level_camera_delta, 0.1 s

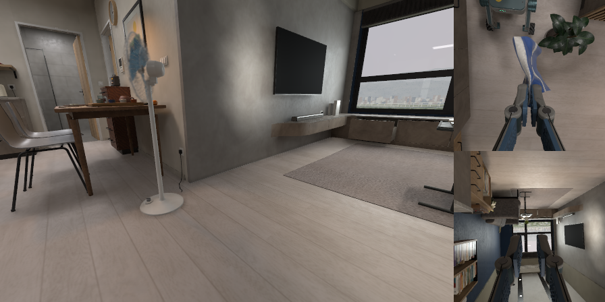R -430 -258 -789, 60 46 65, -73 0 68, 19. L -628 -320 -713, -16 98 -8, -70 -6 71, 2. Base. Camera 788, 0 26 97, 100 2 0

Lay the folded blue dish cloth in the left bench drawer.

R501500500 L501500501500500500498 B556499501
